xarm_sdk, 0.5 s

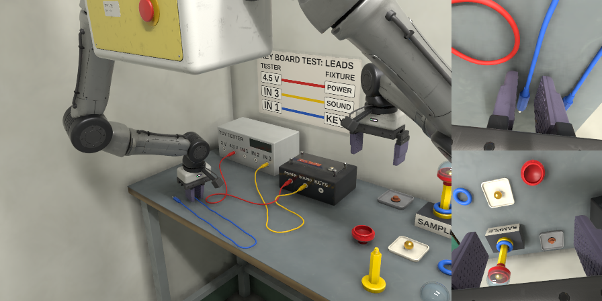R 399 -185 250, 0 0 -100, 0 100 0, 94. L 253 338 17, 2 17 -99, -99 12 0, 22. Camera -450 -607 655, 62 68 -39, 72 -69 -7
right.set_servo_cartesian([399.0, -184.9, 250.2, -180.0, 0.0, 180.0])
right.set_gripper_position(850)
left.set_servo_cartesian([253.3, 337.6, 17.2, -179.9, 9.6, -96.9])
left.set_gripper_position(197)

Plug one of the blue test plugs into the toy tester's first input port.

right.set_servo_cartesian([399.1, -184.7, 250.2, -180.0, 0.0, 180.0])
left.set_servo_cartesian([254.1, 338.1, 13.0, -180.0, 9.5, -96.9])
left.set_gripper_position(0)
